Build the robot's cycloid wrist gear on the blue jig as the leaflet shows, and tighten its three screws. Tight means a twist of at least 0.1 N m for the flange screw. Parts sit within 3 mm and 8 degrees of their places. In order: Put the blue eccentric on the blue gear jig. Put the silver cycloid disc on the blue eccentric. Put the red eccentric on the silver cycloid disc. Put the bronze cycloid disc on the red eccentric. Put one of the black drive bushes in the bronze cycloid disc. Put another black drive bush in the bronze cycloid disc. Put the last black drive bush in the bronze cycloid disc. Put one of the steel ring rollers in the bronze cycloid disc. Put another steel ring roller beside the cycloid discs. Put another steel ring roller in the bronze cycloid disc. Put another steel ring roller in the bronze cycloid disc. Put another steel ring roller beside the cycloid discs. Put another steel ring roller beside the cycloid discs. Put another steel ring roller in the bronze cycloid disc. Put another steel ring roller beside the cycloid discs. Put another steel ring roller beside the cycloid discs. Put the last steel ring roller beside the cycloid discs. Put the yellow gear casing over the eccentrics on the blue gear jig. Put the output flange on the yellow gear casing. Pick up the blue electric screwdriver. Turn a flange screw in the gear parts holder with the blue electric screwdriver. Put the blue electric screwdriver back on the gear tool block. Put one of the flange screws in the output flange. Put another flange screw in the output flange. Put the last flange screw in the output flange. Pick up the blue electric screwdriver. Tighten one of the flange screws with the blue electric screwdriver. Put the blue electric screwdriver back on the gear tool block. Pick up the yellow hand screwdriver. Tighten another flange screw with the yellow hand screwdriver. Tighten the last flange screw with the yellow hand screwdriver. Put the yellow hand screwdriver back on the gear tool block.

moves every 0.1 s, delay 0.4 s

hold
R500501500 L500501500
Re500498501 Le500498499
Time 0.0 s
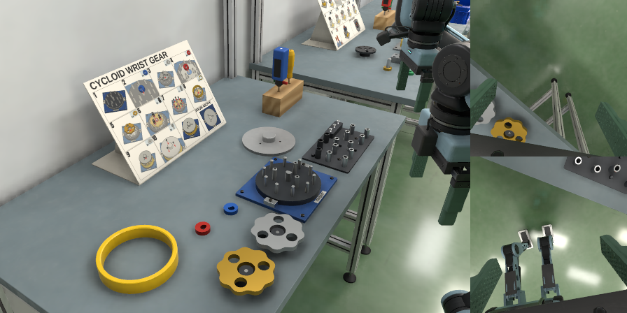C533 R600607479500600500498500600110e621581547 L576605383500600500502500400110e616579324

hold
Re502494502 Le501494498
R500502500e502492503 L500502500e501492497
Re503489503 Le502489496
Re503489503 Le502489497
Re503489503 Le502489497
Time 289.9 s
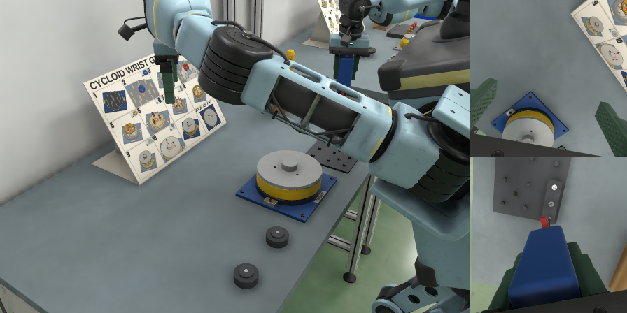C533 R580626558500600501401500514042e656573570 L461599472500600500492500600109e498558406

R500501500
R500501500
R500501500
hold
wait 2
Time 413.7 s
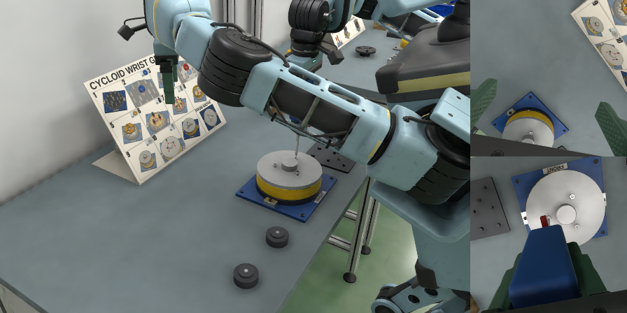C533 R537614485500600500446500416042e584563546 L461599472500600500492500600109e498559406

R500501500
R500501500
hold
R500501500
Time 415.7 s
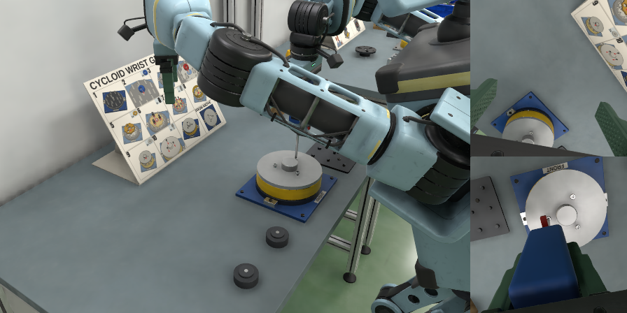C533 R537616485500600500446500416042e584564546 L461599472500600500492500600109e498559406

hold
hold
hold
R500500500
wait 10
R500499500
R500498500
R500497500
R500496500
hold
R500498500
hold
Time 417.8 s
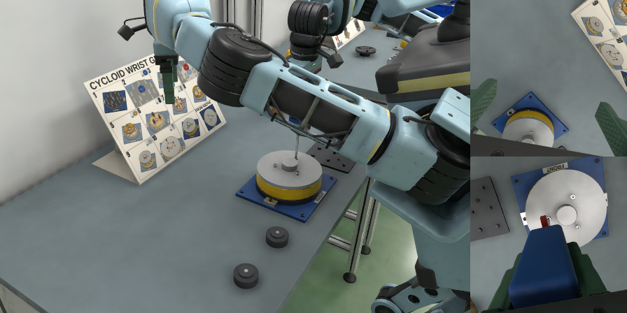C533 R537616485500600500446500416042e584564546 L461599472500600500492500600109e498559406

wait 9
R500499499
hold
hold
hold
hold
hold
hold
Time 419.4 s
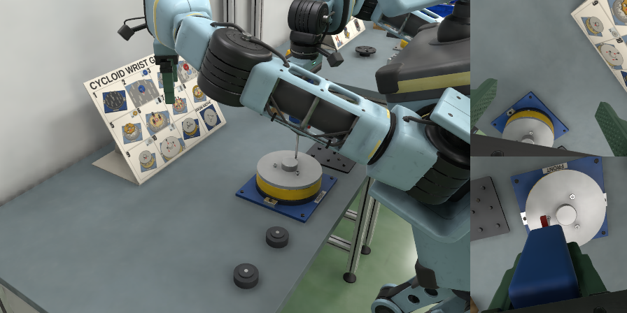C533 R537615485500600500446500416042e584564546 L461599472500600500492500600109e498559406

hold
hold
hold
R502499498501500501500
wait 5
R500499500
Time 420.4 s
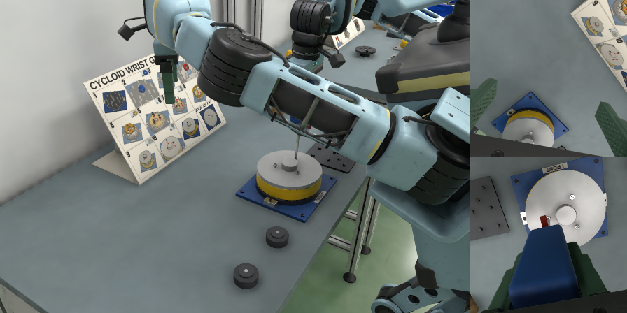C533 R537615485499600501446500416042e584563546 L461599472500600500492500600109e498559406

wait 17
R500499501
hold
hold
hold
R499499500
hold
R500499500
hold
hold
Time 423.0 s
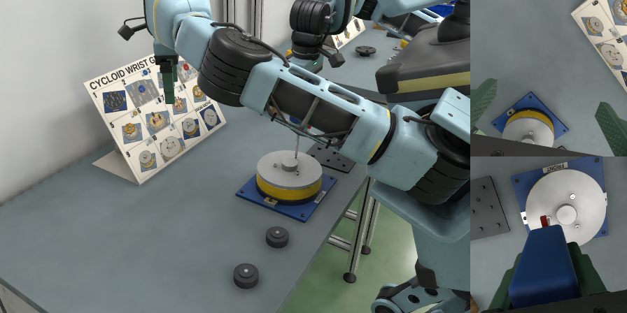C533 R537615485499600501446500416042e584563546 L461599472500600500492500600109e498559406

hold
hold
hold
R501499499
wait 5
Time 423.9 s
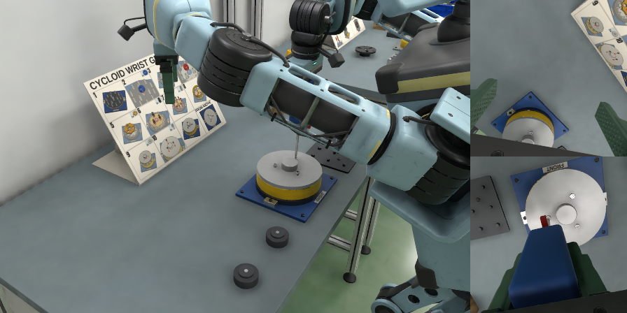C533 R537615485499600501446500416042e584563546 L461599472500600500492500600109e498559406

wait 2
R500500500
R500501500
R500501500
R500501500
R500501500
R500501500
hold
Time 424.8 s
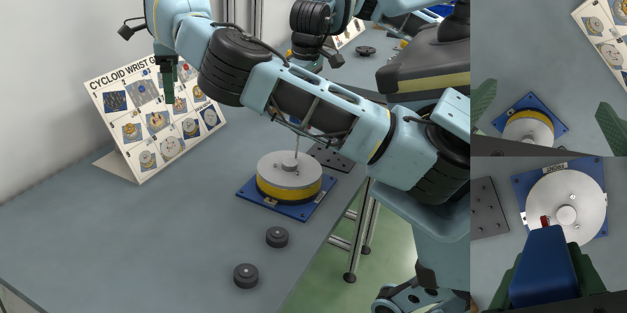C533 R537616485499600501446500416042e584564546 L461599472500600500492500600109e498559406

R500501500
hold
hold
hold
R500499500
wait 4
R500500500
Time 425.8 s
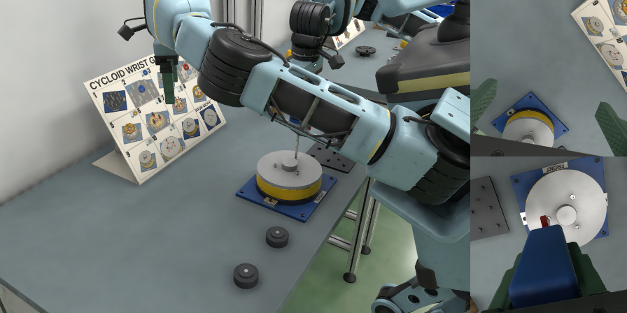C533 R537616485499600501446500416042e584564546 L461599472500600500492500600109e498559406

R500502500
R500503500
R500504500
hold
hold
R500503500
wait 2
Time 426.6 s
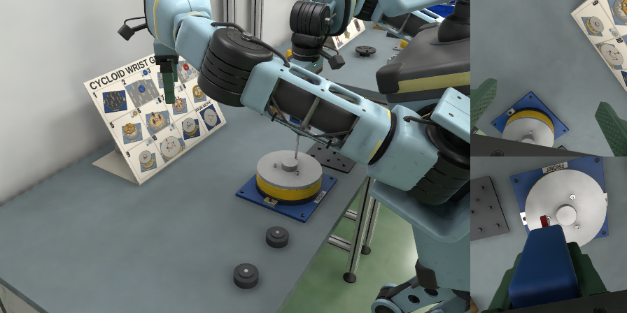C533 R537616485499600501446500416042e584564546 L461599472500600500492500600109e498559406

hold
hold
R500503500
hold
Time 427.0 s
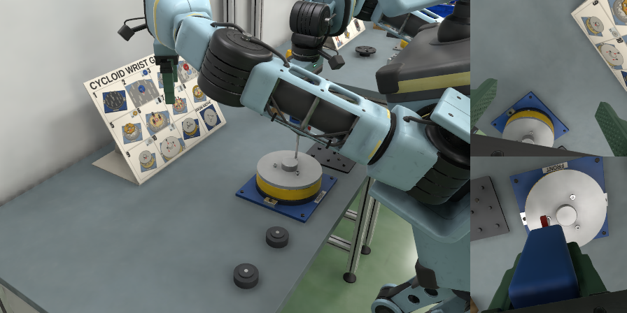C533 R537616485499600501446500416042e584564546 L461599472500600500492500600109e498559406

hold
hold
R500504500
hold
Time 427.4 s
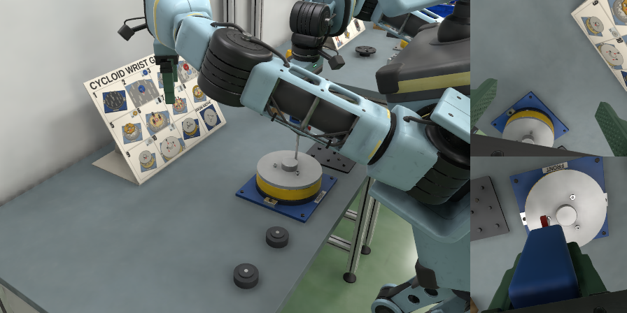C533 R537616485499600501446500416042e584564546 L461599472500600500492500600109e498559406

R500503500
hold
hold
R500499500
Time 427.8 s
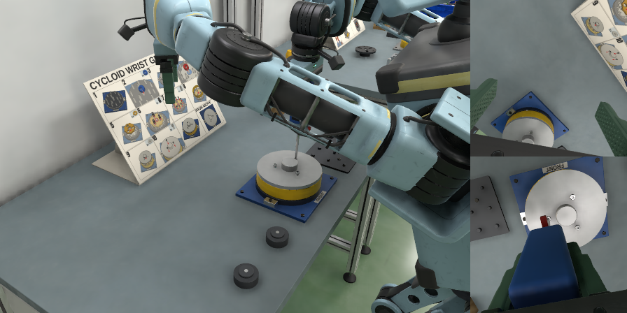C533 R537616485499600501446500416042e584564546 L461599472500600500492500600109e498559406

hold
hold
hold
hold
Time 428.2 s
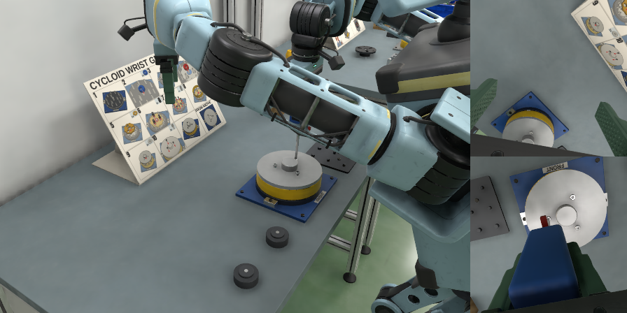C533 R537616485499600501446500416042e584564546 L461599472500600500492500600109e498559406

R500500500
R500502500
R500505500
hold
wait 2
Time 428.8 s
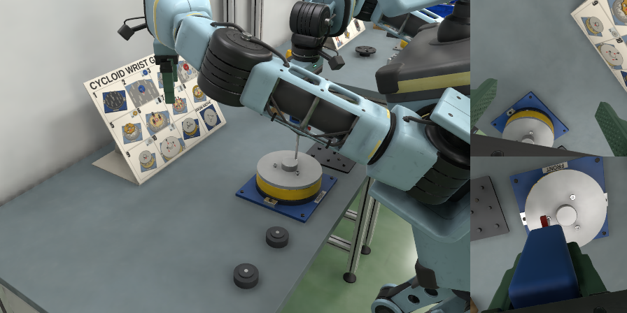C533 R537616485499600501446500416042e584564546 L461599472500600500492500600109e498559406

hold
hold
hold
hold
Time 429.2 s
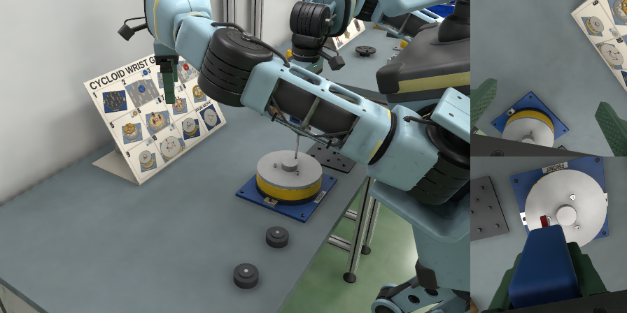C533 R537617485499600501446500416042e584564546 L461599472500600500492500600109e498559406

hold
hold
hold
hold
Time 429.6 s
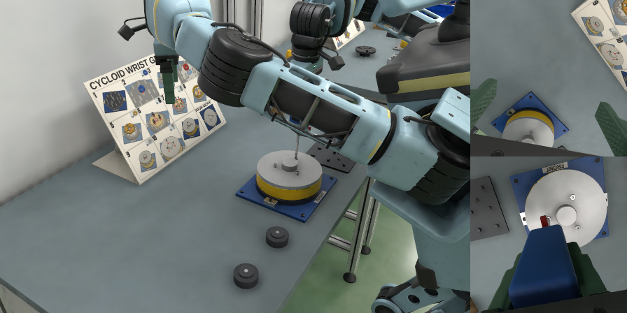C533 R537617485499600501446500416042e584564546 L461599472500600500492500600109e498559406

hold
hold
R500504500
hold
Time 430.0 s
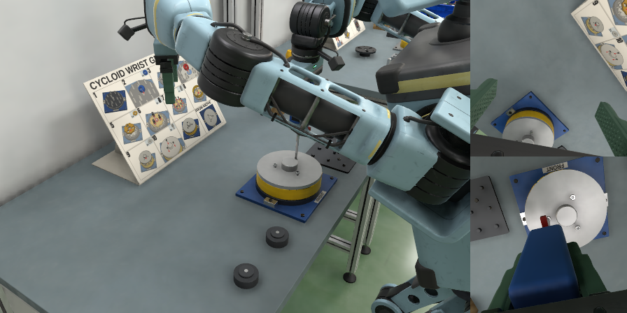C533 R537617485499600501446500416042e584564546 L461599472500600500492500600109e498559406

R500505500
hold
hold
hold
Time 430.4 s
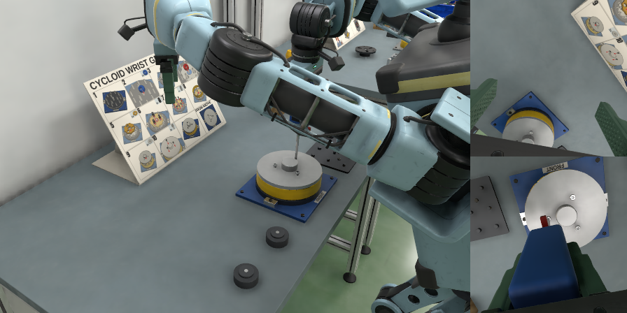C533 R537617485499600501446500416042e584564546 L461599472500600500492500600109e498559406

hold
hold
hold
hold
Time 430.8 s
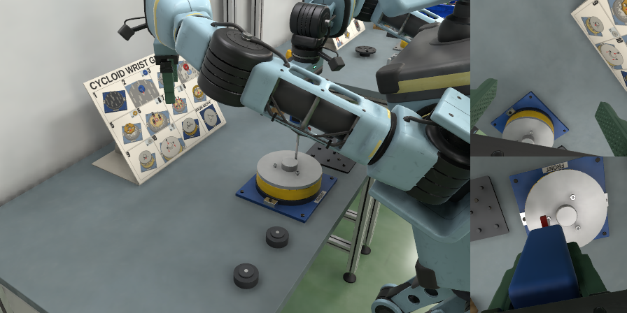C533 R537617485499600501446500416042e584564546 L461599472500600500492500600109e498559406

hold
hold
hold
R500504501
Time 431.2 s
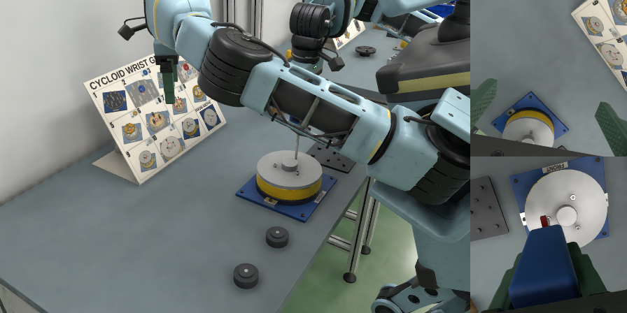C533 R537617485499600501446500416042e584565546 L461599472500600500492500600109e498559406

hold
R500505500
hold
R499504500
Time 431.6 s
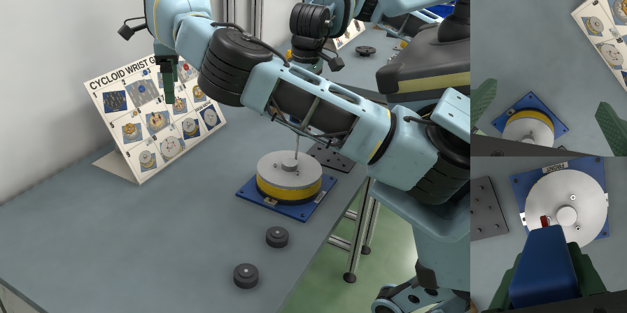C533 R537617485499600501446500416042e584565546 L461599472500600500492500600109e498559406

hold
R500505501
hold
hold
